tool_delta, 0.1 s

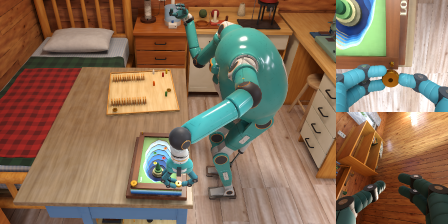R 45 577 1741, -42 -56 -72, 87 -47 -15, 20, tips 0 -20 145, 12 18 147, -12 18 147. L 43 842 633, 1 100 0, 100 -1 -8, 16, tips 0 17 129, 12 -16 130, -12 -16 130. Base. Camera 1765, 0 62 78, 100 0 0

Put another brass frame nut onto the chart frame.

R500500500500500500501i500500500m500501500 L506500502500500500485t500495498i500504498m500504499 B500500500
